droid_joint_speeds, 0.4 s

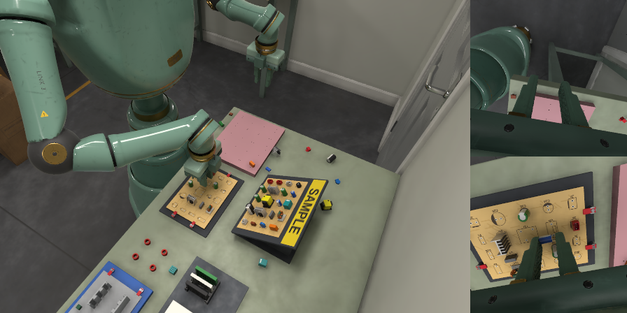R joints 29 34 -65 101 69 -97 85, 334 -158 848, 0 3 -100, -3 100 3, 20. L joints 0 28 -21 119 73 -131 -11, 301 240 907, 0 0 -100, 100 0 0, 30. Torso joints 471. Base. Camera 650 -555 1585, -30 54 -79, 86 51 1

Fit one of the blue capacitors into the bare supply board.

[-0.04, -0.05, -0.01, -0.14, -0.11, 0.12, -0.06, 0.84, 0.00, 0.00, 0.00, 0.00, 0.00, 0.00, 0.00, 0.73, 0.000, 0.000, 0.000, 0.000]
